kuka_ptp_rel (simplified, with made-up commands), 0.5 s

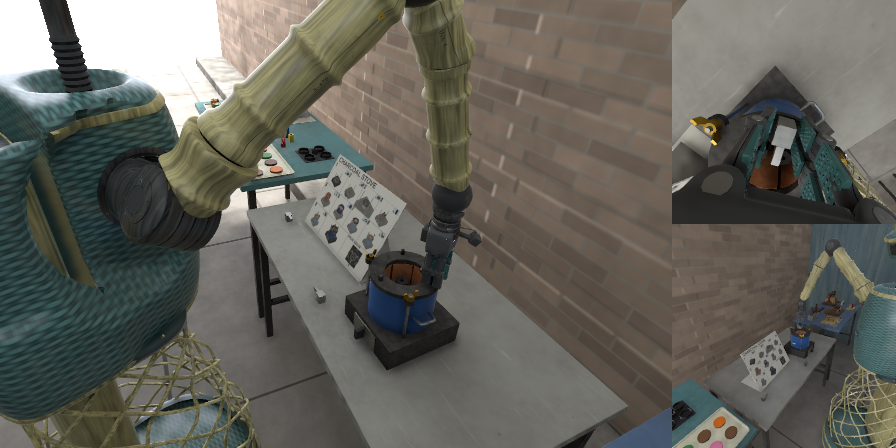R joints 144 24 -15 118 -25 -22 76, 589 -467 231, 1 0 -100, -98 -18 0, 32. Torso joints 706. Base. Camera -189 -813 892, 63 56 -54, 68 -74 3

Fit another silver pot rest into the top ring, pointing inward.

PTP_REL {A1 4.89, A2 -5.32, A3 1.10, A4 4.78, A5 4.98, A6 -1.05, A7 4.25}
GRIP(41.9)
